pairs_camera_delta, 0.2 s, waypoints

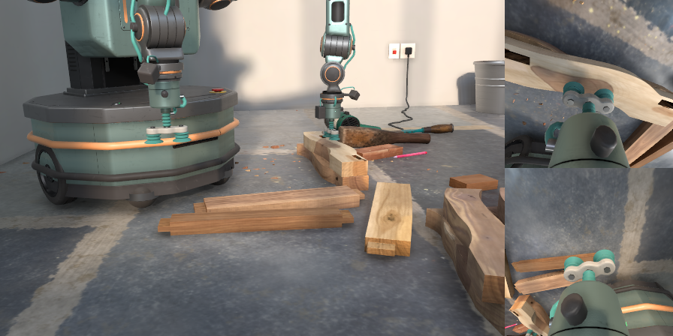R -146 -46 801, 3 97 26, -98 7 -18, 40. L 237 -91 1385, 3 97 26, 24 25 -94, 40. Camera 378, -3 -97 -26

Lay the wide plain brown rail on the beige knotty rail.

R: position x=+0 y=+0 z=+0 | L: position x=-3 y=-23 z=-12 rotation rx=+0.0 ry=+1.4 rz=+0.4
